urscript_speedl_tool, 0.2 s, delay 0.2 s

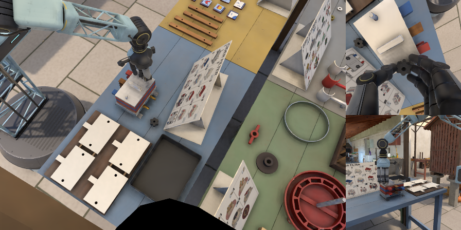R -107 1079 699, 0 100 0, -45 0 89, 32, tips 0 -27 176, 30 21 177, 0 28 178, -30 21 177. Base. Camera 1222, 3 91 41, 100 -3 0

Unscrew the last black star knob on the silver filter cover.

speedl(in_tool([-0.002, -0.002, 0.001, 0.02, 0.01, -1.74]), a=5)
rq_move(226)
set_thumb([0.000, 0.006, -0.002])
set_index([0.000, 0.000, 0.000])
set_middle([0.000, 0.000, 0.000])
set_ring([0.000, 0.000, 0.000])
set_base([0.000, 0.000, 0.00])
